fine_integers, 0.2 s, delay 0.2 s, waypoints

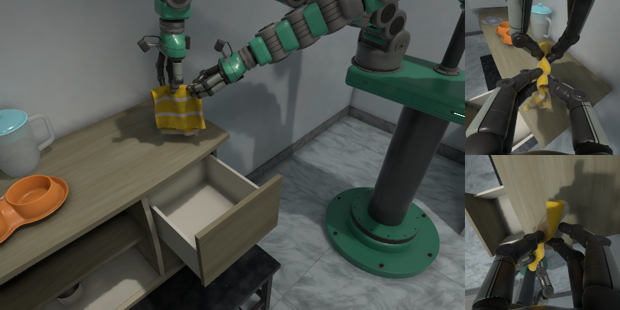R 823 -443 983, 14 -4 -99, -24 -97 1, 8, tips 0 -5 144, 12 32 146, -12 8 148. L 775 -410 974, 72 -53 -44, -58 -82 3, 0, tips 0 8 146, 12 -7 147, -12 -7 147. Camera 1279 233 1407, -55 -55 -64, -70 72 -2
82305,-44258,98346,30863,-3801,2206,784,0,-474,14375,1152,3236,14647,-1152,804,14760,77499,-41031,97414,23024,-7067,14173,0,0,776,14631,1151,-693,14736,-1151,-714,14737

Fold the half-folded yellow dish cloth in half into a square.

82327,-44226,98348,30861,-3820,2205,0,0,334,13970,1152,3249,14645,-1151,-511,14254,77445,-41077,97365,23012,-6985,14283,0,0,-1171,13616,1152,855,14013,-1152,812,14020
